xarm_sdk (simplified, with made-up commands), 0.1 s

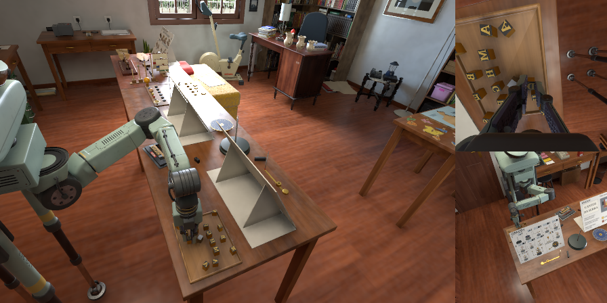R 573 -232 47, 0 0 -100, -98 19 0, 13. Base. Camera 457 -680 746, 37 71 -60, 90 -42 6
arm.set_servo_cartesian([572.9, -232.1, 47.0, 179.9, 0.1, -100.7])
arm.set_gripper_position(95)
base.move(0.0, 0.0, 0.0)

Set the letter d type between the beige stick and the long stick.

arm.set_servo_cartesian([572.9, -232.2, 69.3, 179.9, 0.1, -100.7])
arm.set_gripper_position(67)
base.move(0.0, -0.2, 0.0)
